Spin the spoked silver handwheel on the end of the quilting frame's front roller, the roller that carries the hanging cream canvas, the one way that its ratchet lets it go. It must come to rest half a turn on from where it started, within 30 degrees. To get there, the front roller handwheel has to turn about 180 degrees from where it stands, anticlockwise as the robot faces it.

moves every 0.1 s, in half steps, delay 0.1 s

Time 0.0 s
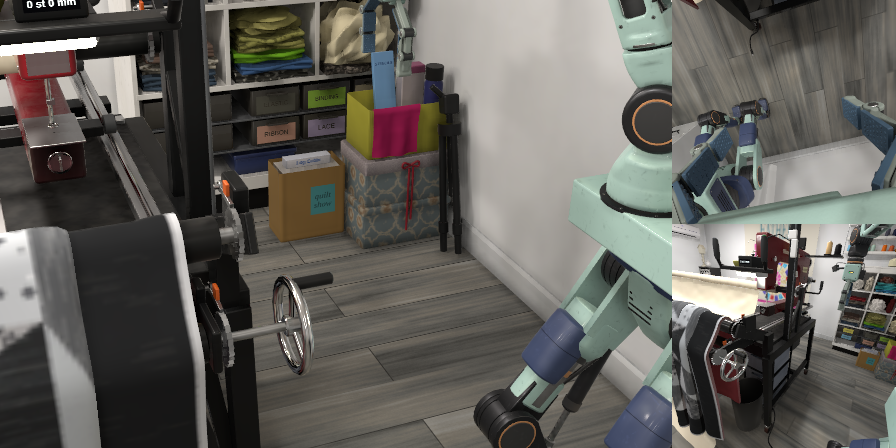C527 R524626654500600500462500593138e596540606

hold
R497504493502500502500
R490512482505498509491
R481522463510496516500
R474532444513496522486
R468540429514498528500
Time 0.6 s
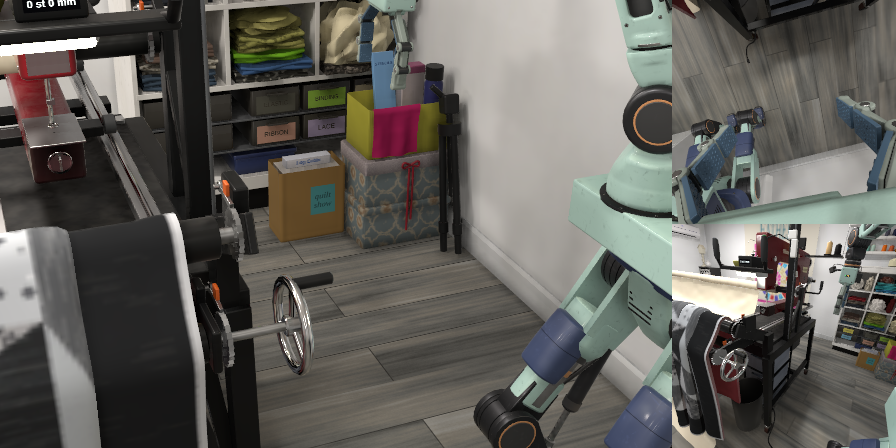C527 R521630648492600505461492592127e600539603

R467542424513500532489
R467542420510502532500
R468540416506504531488
R470538415502506529500
R473540411496508528488
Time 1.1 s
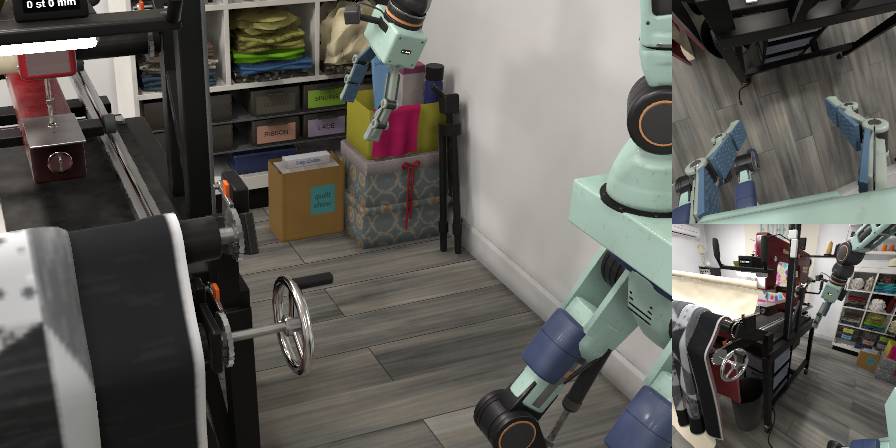C527 R512642626464592515468473591104e611535595

R475540409490510527500
R477538410486510526489
R480536414482510524500
R482532415476508523490
R486530419473506520500
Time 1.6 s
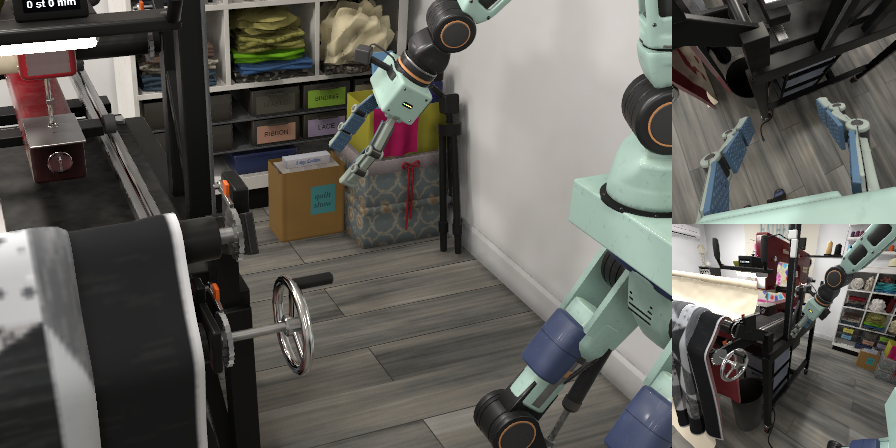C527 R506652602444582509483478596085e610535591

R491530424469506520491
R492528430467504517500
R493522434467502517493
R493520436465500515500
R494520443466498513495
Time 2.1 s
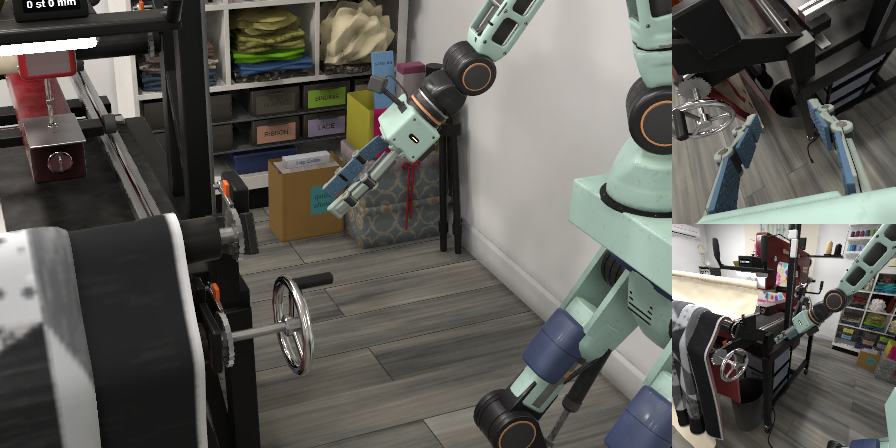C527 R503659583430571489489504599066e604536593

R495518449463496515500
R497516453465494515500
R500514458465494515500
R502512460465492515500
R506512460465490515500
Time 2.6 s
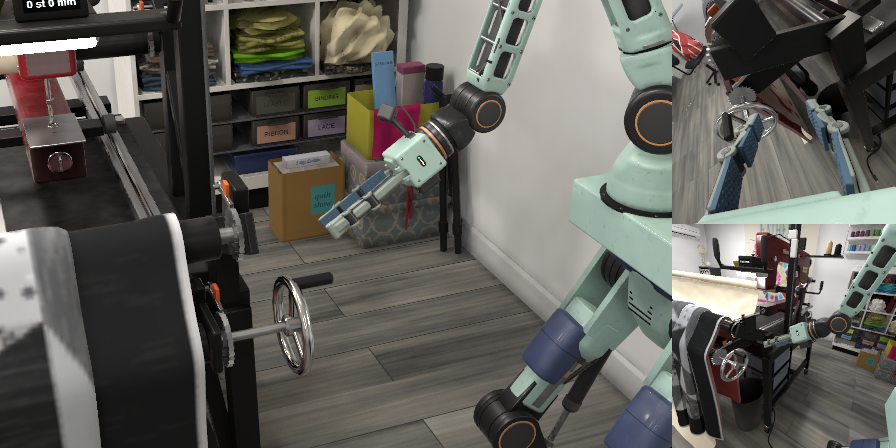C527 R503663569423553465483535592061e589542602

R508512461465490515500
R510512459467490515500
R512510457467490515500
R516508460467490515500
R518508462467488517500
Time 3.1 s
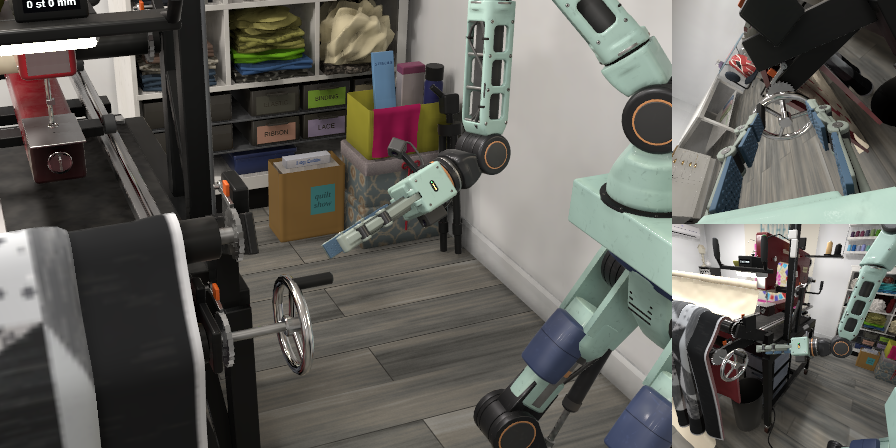C527 R506666558421528445469558575061e570558616

R519508464469488518500
R519508466471488516500
R514506474478490511500
R508504485485494508500
R507502491491496505500
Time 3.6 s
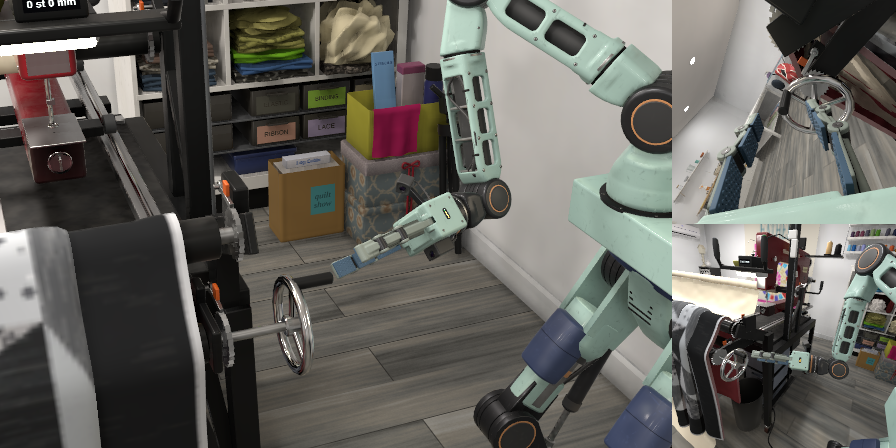C527 R510667549425503434454570555061e556582626

hold
hold
hold
R497502495500506500500
R495504491500514500503
R492504483500522500500
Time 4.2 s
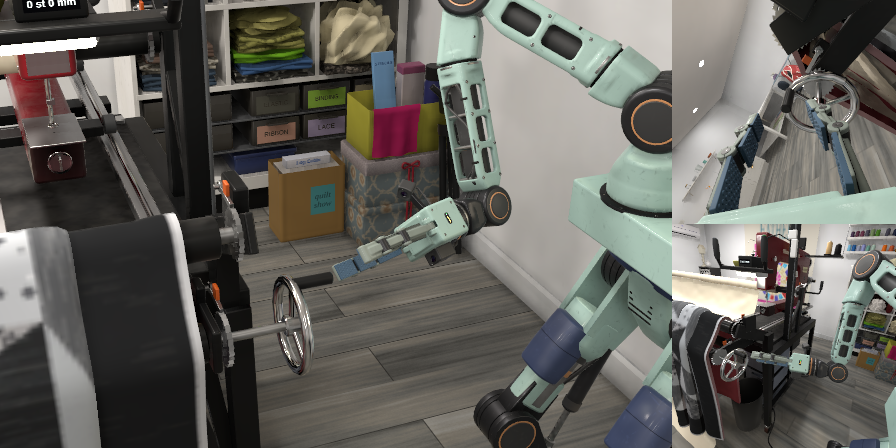C527 R511668548424500435454571553061e554587627

R487506478500528500494
R483506477500530500500
R479506477500530500485
R467504475502524500500
R457502474500516500496
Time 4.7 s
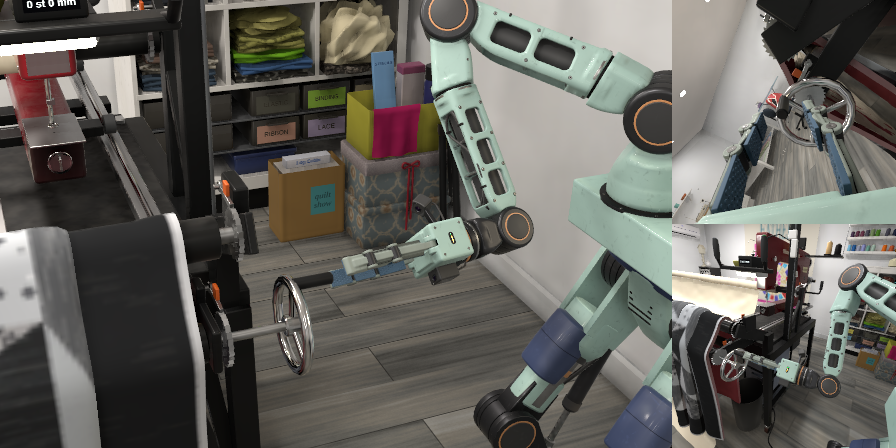C527 R507669543411500455468571563049e546598620

R457500478500508500500
R464500483
R475500490
R487500494
R494500497
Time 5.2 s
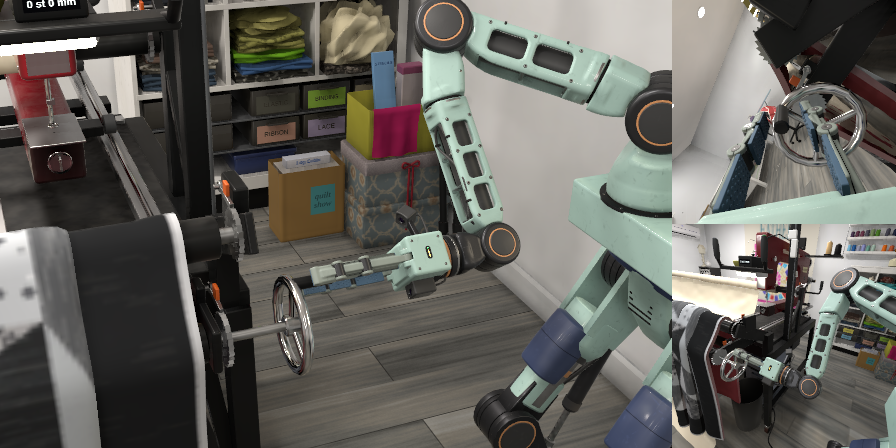C527 R497669537407500462473570566045e544600615

R498500500500500500503
hold
R500500500500500500460
R500500500500500500460
R500500500500500500460
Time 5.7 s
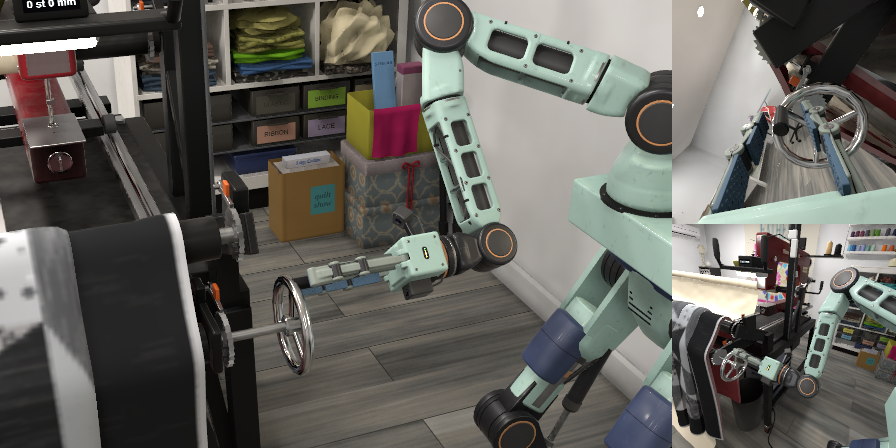C527 R496669537407500462473570566048e544600614

R500500500500500500460
hold
hold
hold
hold
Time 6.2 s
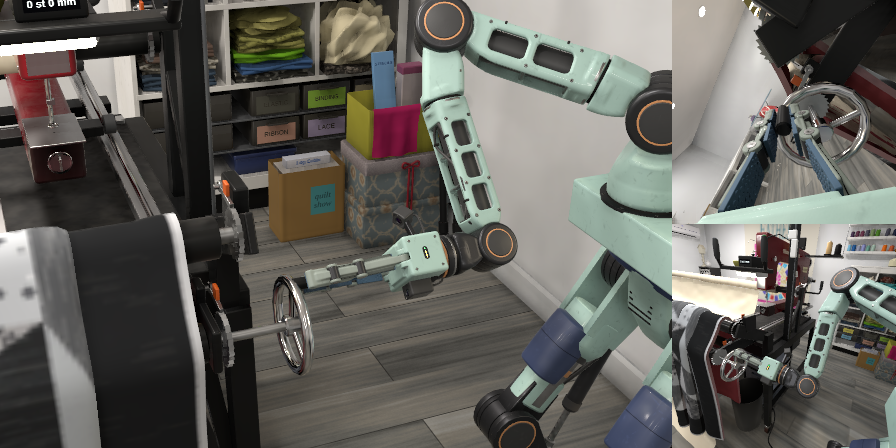C527 R496669537408500462473570566017e544600614

hold
hold
R502506500506500501500
R503506496514500504500
R505506491527500510500
R508508485536500513500
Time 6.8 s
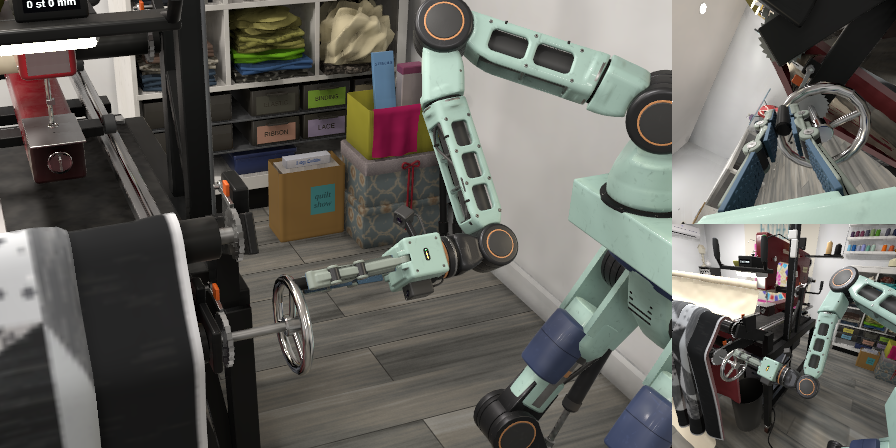C527 R496669536408499462471566569017e544599613

R511510481540500514500
R511512479540500514500
R511516479540500514500
R511518479538500514500
R511520479539500512500
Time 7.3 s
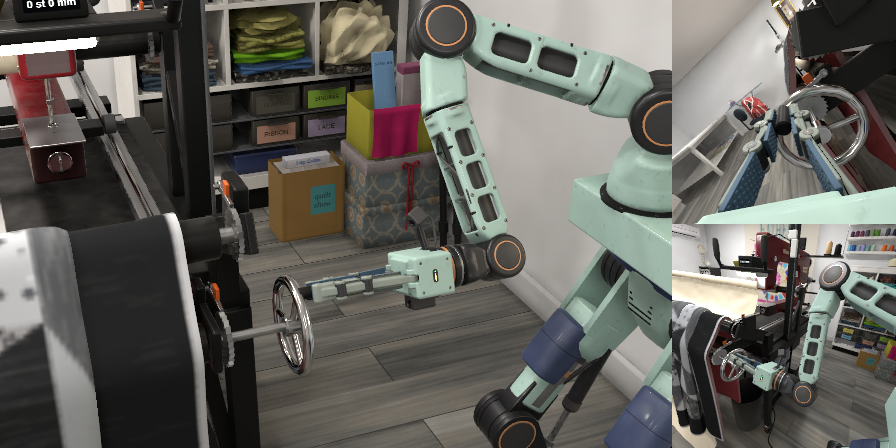C527 R498670531407499462464534587017e542597601

R511522479539500512500
R511524481539500512500e496504459
R511524483539500510500
R510526485537500509500
R508530485539500510500
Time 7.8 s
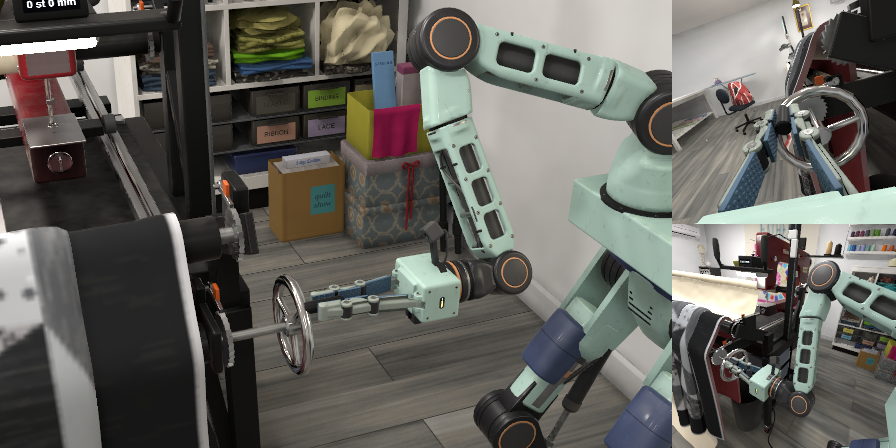C527 R500673526407498463463498593017e541598588

R508530487539500510500
R508532489539500510500
R505532491539500510500
R505534493537500509500
R505536493539500510500
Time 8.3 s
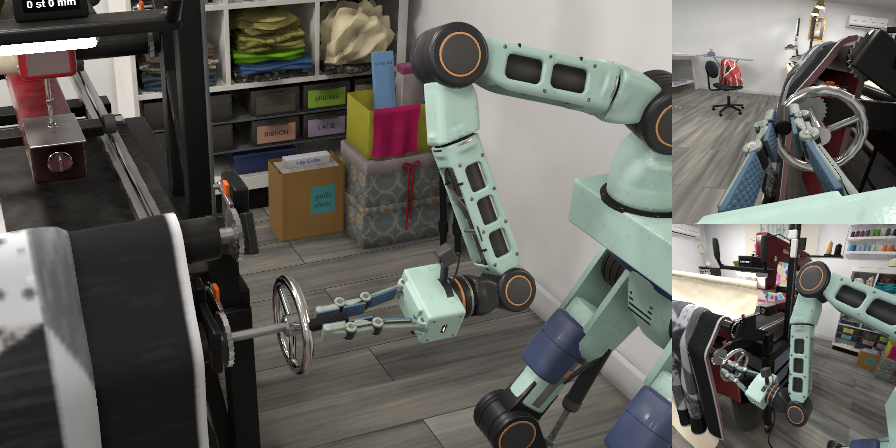C527 R501678523408498462466461586017e542599575

R505538495539502510500
R504538499537502509500e503518468
R502538500537502509500e502518472
R502538502537502509500
R501540504537502507500
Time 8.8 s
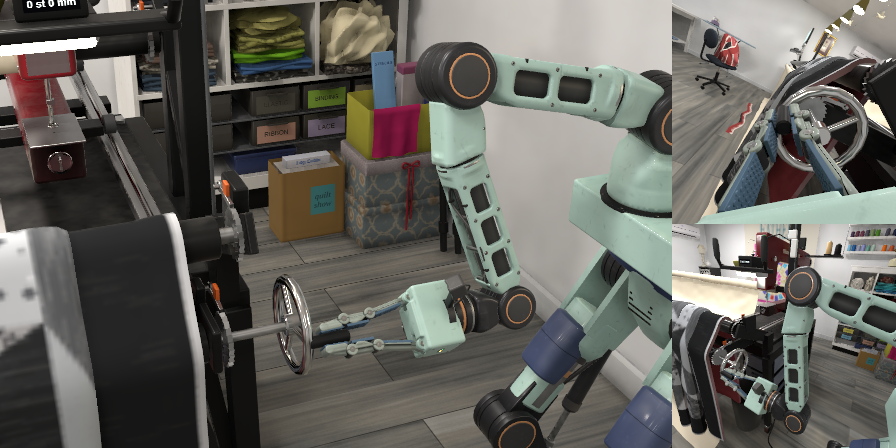C527 R502684521408497461474430566017e543602565

R501540506537504509500
R499540506537504509500
R499538510537504509500
R498538512537504509500
R498538516539504510500
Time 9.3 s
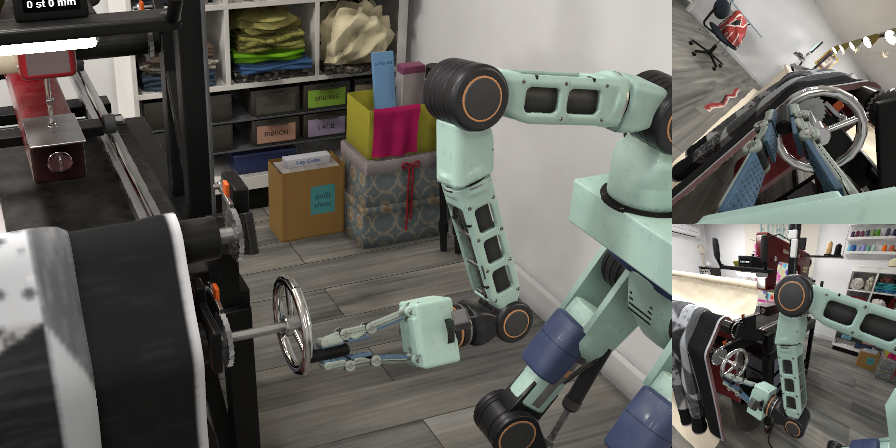C527 R502690522408497461486409539017e546606556

R497538518539504510500
R495536520537506509500e505522480
R495536521537506509500e505522482
R495534523539506510500e507522481
R495532523539506512500
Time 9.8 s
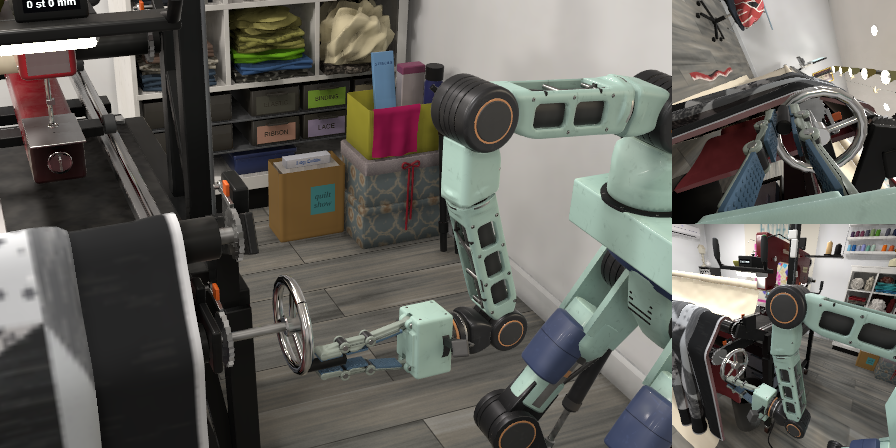C527 R501695524408498460499400506017e548610548

R494532525539506512500
R494530529539506512500
R491528531539506512500
R491526533538506514500
R491524533538506514500
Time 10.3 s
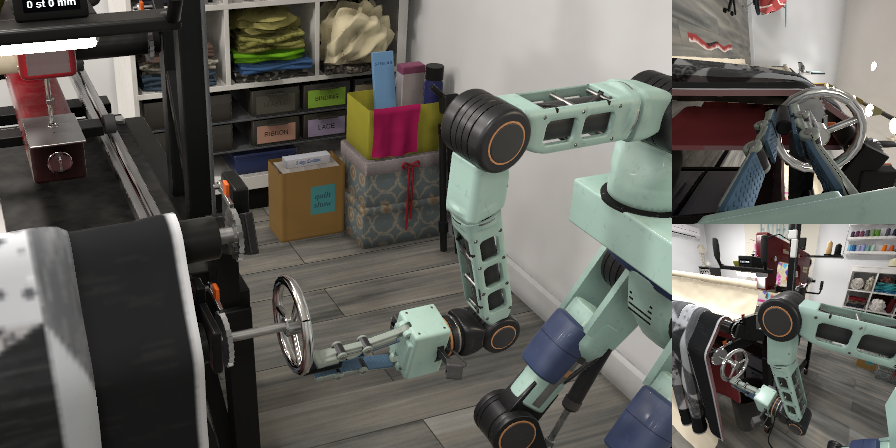C527 R499699528408499460513405472017e551614542

R491522535538506514500
R489520537538506514500
R489518537538506516500e506522489
R488514539538506516500e505522491
R488512539538506516500e505522491
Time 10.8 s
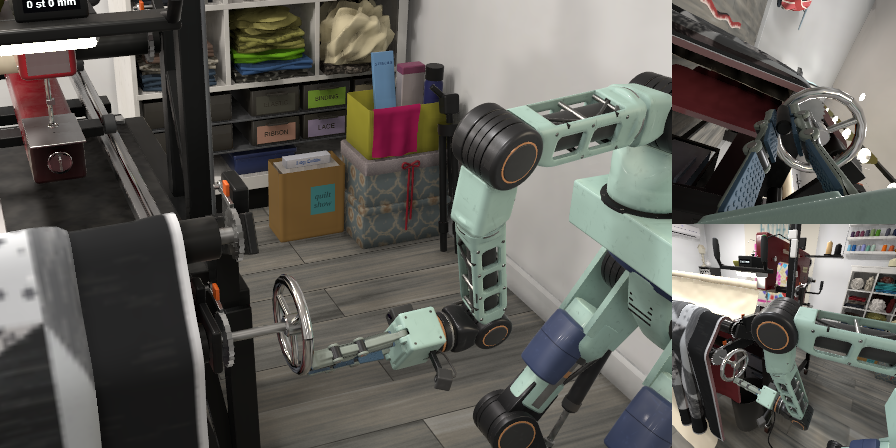C527 R497701533408500460525423442017e555617537

R488508539536506515500
R489506537532506515500
R489506533523506511500
R492504529515506508500
hold
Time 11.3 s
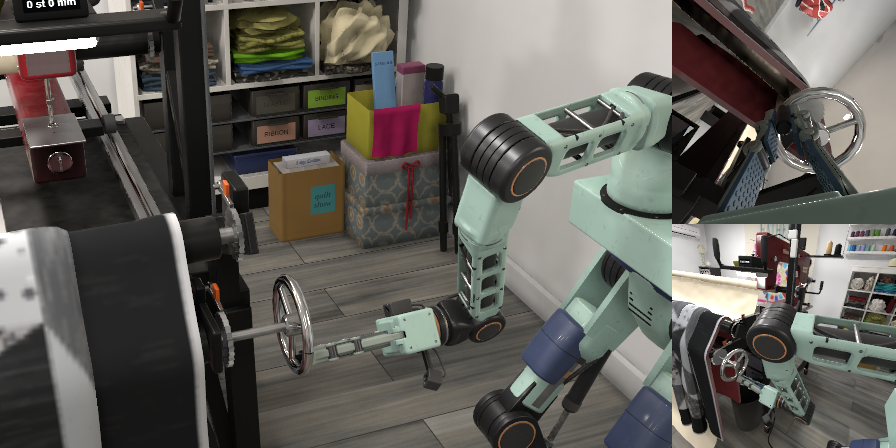C527 R496702537408501460532443425016e557619533

hold
hold
R498504512503506505536
R501502504504506503540
R502502502502504502540
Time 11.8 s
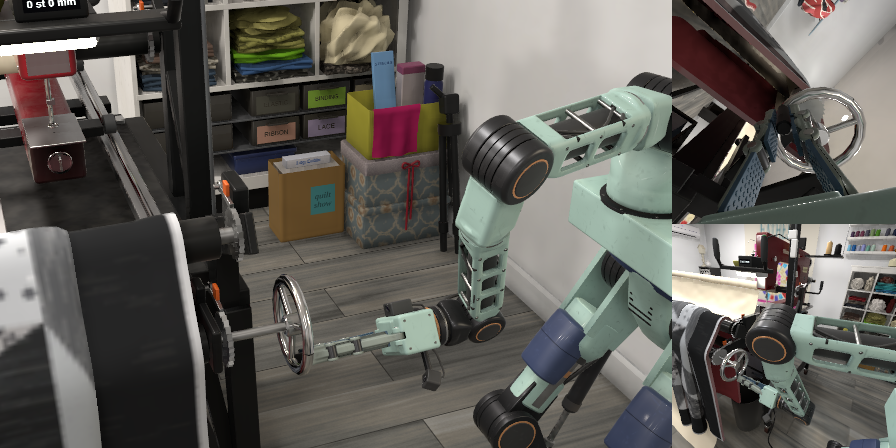C527 R495702538408501461532445423020e558620532

R502500498500502502534
hold
hold
hold
R502500500500500500517
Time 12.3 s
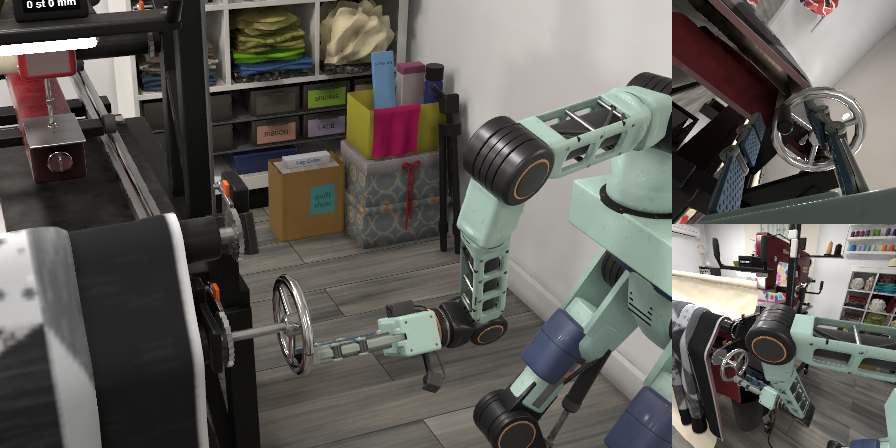C527 R496702538407500462532446422057e558620532

R515500506
R534500515500500500540
R557502523500498500534
R571504527500500500540
R579506528500500500540e545554452
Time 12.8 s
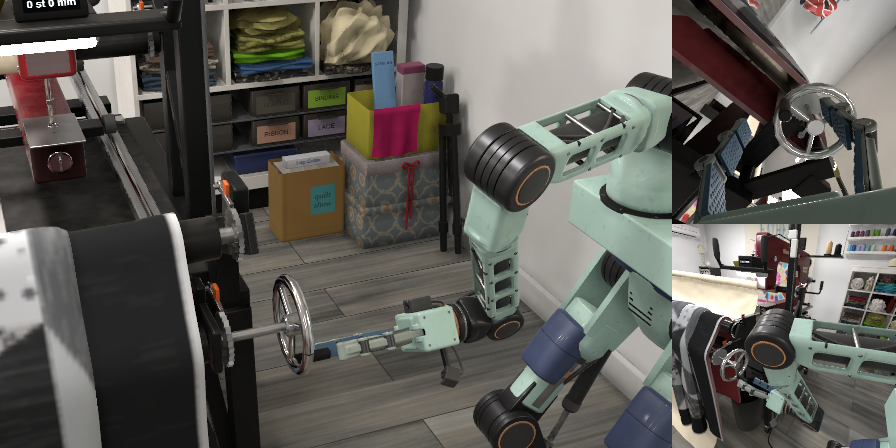C527 R505702542407501462532446422102e559622531

R575504527500500502529e589574416
R560500521e587568430
R538498518e561544458
R519500511e531524480
hold
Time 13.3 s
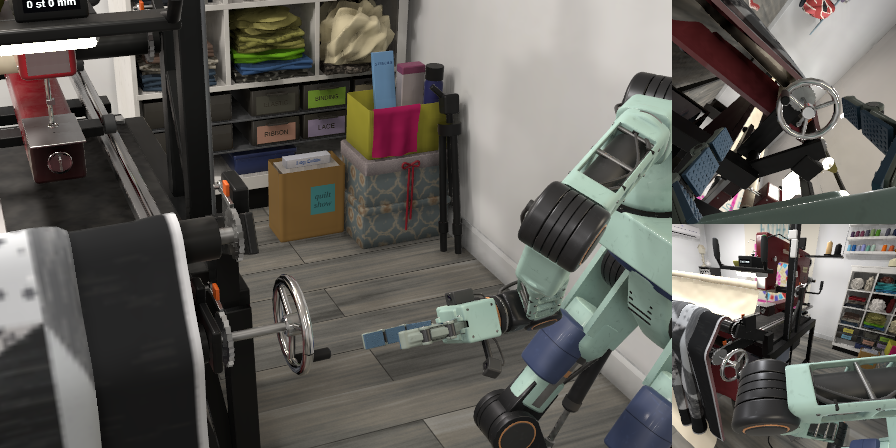C527 R521702548408500462532446422138e575636517

R500500500
hold
hold
hold
hold
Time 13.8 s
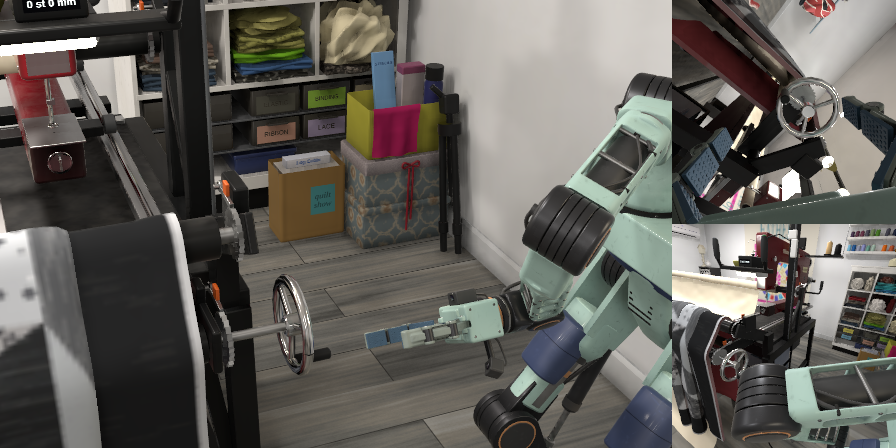C527 R521702548407500462532446422138e576637516

hold
hold
hold
hold
hold
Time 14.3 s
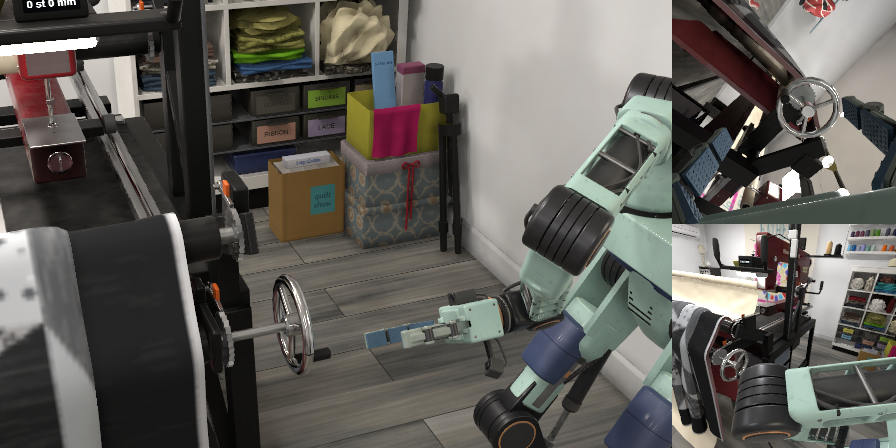C527 R521702548407500462532446422138e576637516

done
